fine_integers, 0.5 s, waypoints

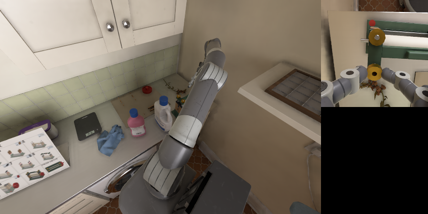R 265 -696 236, -1 4 -100, 29 96 3, 21, tips 0 -24 175, 30 101 174, 0 21 177, -30 95 177. Base. Head -49 49. Camera -9 98 861, 43 -49 -76, -75 -66 0
26484,-69629,23646,-4567,-30883,-522,2114,0,-2355,17532,3034,10056,17421,0,2089,17731,-3034,9478,17659,0,0,0,-8493,8605

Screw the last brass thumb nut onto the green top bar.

26451,-69553,22862,-4608,-31195,-469,680,0,-1495,17247,3034,10023,17438,0,781,17283,-3034,9445,17674,4,-2,1,-8468,8608
